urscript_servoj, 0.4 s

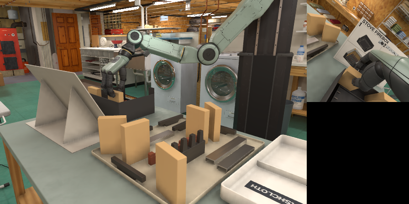R joints 62 36 72 26 -78 -42, 499 -562 134, 3 -3 -100, 95 -31 4, 19, tips 20 37 148, 31 75 150, 9 75 151, -14 52 68. Torso joints 738. Base. Camera 1277 37 370, -85 -45 -28, -46 89 -2
servoj([1.0754, 0.6323, 1.2602, 0.4469, -1.3632, -0.7372])
rq_move(214)
set_thumb([0.020, 0.037, 0.148])
set_index([0.031, 0.075, 0.150])
set_middle([0.009, 0.075, 0.151])
set_ring([-0.014, 0.052, 0.068])
set_torso([0.738])
set_base([0.000, 0.000, 0.0000])

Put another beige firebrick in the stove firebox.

servoj([1.0658, 0.6435, 1.2227, 0.4224, -1.3528, -0.7402])
rq_move(246)
set_thumb([0.024, 0.069, 0.136])
set_index([0.029, 0.059, 0.144])
set_middle([0.007, 0.057, 0.142])
set_base([0.000, 0.000, -0.0004])
